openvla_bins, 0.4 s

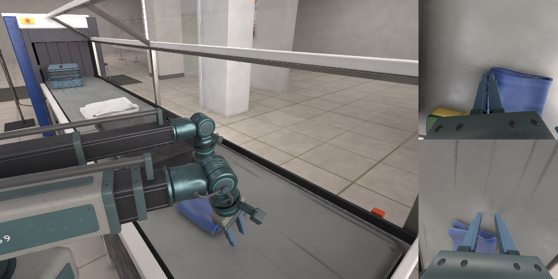R 74 252 618, 24 75 61, -65 59 -48, 30. L -5 163 839, 7 88 48, 85 20 -49, 2. Camera 529, -1 -91 -42

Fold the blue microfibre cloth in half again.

128 128 128 128 128 128 95 131 129 126 128 128 128 0
